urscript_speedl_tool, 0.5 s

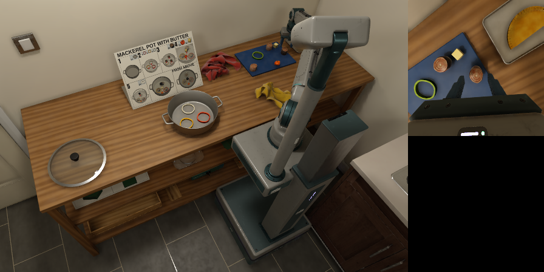R 544 1131 1514, 1 99 14, 100 0 -2, 54. Base. Camera 1207, 3 81 58, 100 -3 0

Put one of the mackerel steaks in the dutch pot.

speedl(in_tool([-0.008, 0.001, 0.066, 0.00, 0.00, 0.00]), a=5)
rq_move(130)
set_base([0.000, 0.000, 0.000])
